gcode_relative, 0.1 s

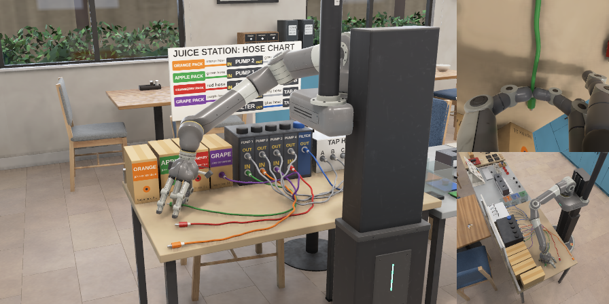R 460 458 813, -7 22 -97, -79 59 19, 0, tips 0 -14 158, 30 97 175, 0 10 160, -30 96 175. Base. Camera -1181 764 1508, 92 -28 -29, -30 -96 -2

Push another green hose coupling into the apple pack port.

G91 G1 X-0.2 Y0.0 Z-0.5 A0.0 B0.0 C0.0 S0.0
M100 (thumb) 0.0 -4.1 2.1
M100 (index) 0.0 7.0 -3.7
M100 (middle) 0.0 7.1 3.1
M100 (ring) 0.0 6.3 -2.5
